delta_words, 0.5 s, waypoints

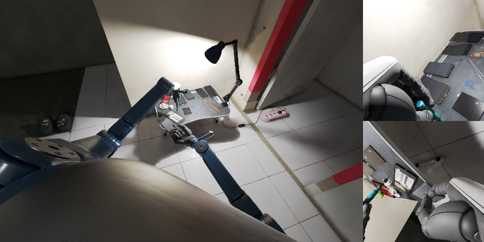R -44 752 624, -62 -37 69, -25 93 28, 0, tips 46 111 135, 41 156 173, 7 57 91, -14 54 83, -31 53 78. L -36 735 825, 6 99 9, -15 10 -98, 2, tips 21 -57 176, 34 -79 178, 9 -81 178, -14 -61 79, -32 -60 72. Camera 1115, 0 76 65, 100 0 0

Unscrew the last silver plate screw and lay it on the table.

R left 1 tipaway 0t500501500i500500500m500500500r500500500l500500500 L left 4 up 12 away 5 tipaway 0 close 2t503488496i498509497m499506497r500500500l501500500
